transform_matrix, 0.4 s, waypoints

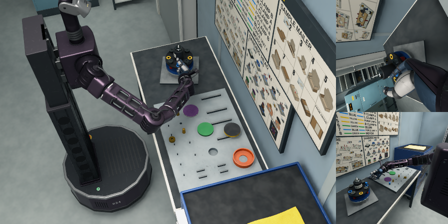R 493 -7 171, -20 93 31, 48 37 -79, 15, tips 13 20 104, 12 59 105, 5 36 62, -9 34 56, -18 33 50. Base. Camera 131 -1399 1577, 12 61 -78, 96 -28 -7
matrix: 0.854 0.482 -0.196 0.493 0.005 0.369 0.929 -0.007 0.520 -0.795 0.313 0.171; gripper: 0.015; thumb: 0.013 0.020 0.104; index: 0.012 0.059 0.105; middle: 0.005 0.036 0.062; ring: -0.009 0.034 0.056; little: -0.018 0.033 0.050
base: 0.000 0.000 0.000

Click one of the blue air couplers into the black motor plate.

matrix: 0.792 0.553 -0.258 0.493 0.177 0.196 0.964 -0.006 0.584 -0.810 0.058 0.172; index: 0.013 0.060 0.105; little: -0.018 0.033 0.049
base: 0.000 0.000 0.001
